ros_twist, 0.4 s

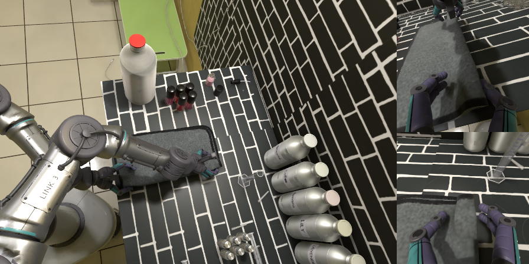R 427 -377 825, 52 -50 -69, -63 -77 8, 43, tips 0 -28 96, 8 27 97, -8 27 97. L 266 -209 824, 51 -62 -59, -84 -49 -22, 42, tips 0 27 96, 8 -26 97, -8 -27 97. Camera 192 -315 1545, 38 3 -92, 51 -84 19

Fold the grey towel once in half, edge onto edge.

right_twist: {linear: {x: -0.015, y: -0.014, z: 0.014}, angular: {x: -0.01, y: 0.01, z: 0.01}}
right_gripper: {position: 0.051}
right_thumb: {thumb_x: 0.000, thumb_y: 0.004, thumb_z: 0.002}
right_index: {index_x: 0.000, index_y: 0.000, index_z: 0.000}
right_middle: {middle_x: 0.000, middle_y: -0.004, middle_z: 0.000}
left_twist: {linear: {x: -0.022, y: -0.008, z: 0.013}, angular: {x: -0.08, y: 0.10, z: 0.06}}
left_gripper: {position: 0.050}
left_thumb: {thumb_x: 0.000, thumb_y: -0.014, thumb_z: 0.002}
left_index: {index_x: 0.000, index_y: 0.012, index_z: 0.004}
left_middle: {middle_x: 0.000, middle_y: 0.010, middle_z: 0.004}
